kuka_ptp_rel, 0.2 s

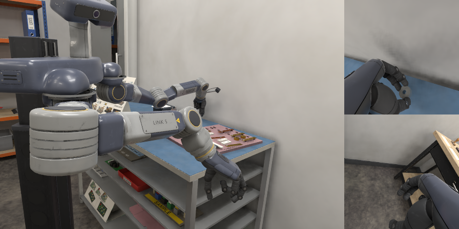R joints 65 98 -94 113 64 -60 58, 492 -240 57, 1 0 -100, 100 0 1, 49, tips 15 14 125, 24 79 126, 6 78 125, -10 40 66, -21 40 60. L joints 48 81 -36 22 8 -74 56, 549 706 48, 5 -1 -100, -4 -100 1, 19, tips 14 -30 124, 25 -65 126, 6 -64 125, -10 -41 57, -22 -41 52. Torso joints 501. Base. Camera 344 -817 428, 1 97 -25, 100 0 4

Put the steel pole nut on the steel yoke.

R: GRIP(49.2)
L: PTP_REL {A1 0.03, A2 0.04, A3 0.01, A4 -0.01, A5 0.02, A6 -0.01, A7 -0.05}
L: GRIP(4.3)
